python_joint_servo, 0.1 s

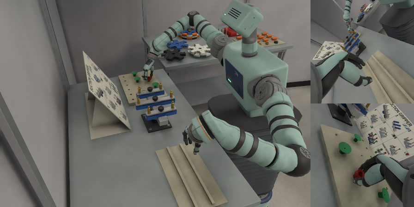R joints 101 103 -107 113 121 -35 -12, 484 -360 22, 0 0 -100, 80 61 0, 22, tips 14 22 105, 17 57 106, 3 55 106. L joints 39 82 -1 99 157 -115 -14, 442 356 140, 1 0 -100, -13 99 0, 36, tips 13 -15 104, 18 -64 105, 3 -63 105. Torso joints 181. Base. Camera 656 911 750, -13 -80 -58, -98 18 -3
right.servo_j([1.767, 1.796, -1.869, 1.966, 2.117, -0.612, -0.206])
right.gripper.move(0.022)
right.move_thumb(0.014, 0.022, 0.105)
right.move_index(0.017, 0.057, 0.106)
right.move_middle(0.003, 0.055, 0.106)
left.servo_j([0.677, 1.426, -0.016, 1.730, 2.741, -2.007, -0.252])
left.gripper.move(0.036)
left.move_thumb(0.013, -0.015, 0.104)
left.move_index(0.018, -0.064, 0.105)
left.move_middle(0.003, -0.063, 0.105)
torso.move(0.181)
base.move(0.000, 0.000, 0.000)

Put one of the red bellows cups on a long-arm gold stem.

right.gripper.move(0.007)
right.move_thumb(0.013, 0.027, 0.104)
right.move_index(0.017, 0.052, 0.105)
right.move_middle(0.003, 0.050, 0.104)
